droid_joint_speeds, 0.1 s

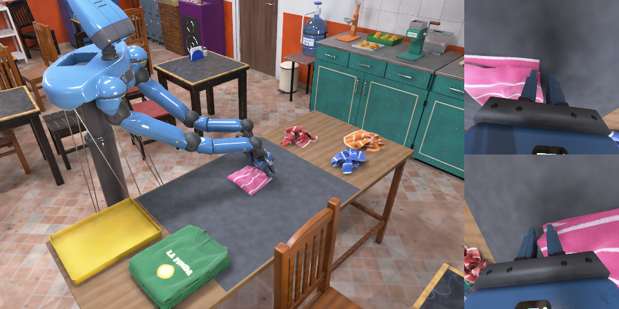R joints -10 52 35 2 -63 -119, 780 -83 839, 39 10 -92, -71 -60 -37, 22. L joints -15 44 52 6 -88 -35, 683 34 833, 11 -13 -99, 76 65 0, 22. Torso joints 630. Base. Camera 617 -1591 1981, -2 83 -56, 100 0 -3

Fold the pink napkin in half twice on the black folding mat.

[0.00, -0.05, 0.55, -0.01, -0.51, 0.02, 0.76, 0.01, 0.06, 0.36, 0.00, -0.42, 0.03, 0.77, -0.001, 0.000, 0.000, 0.00]
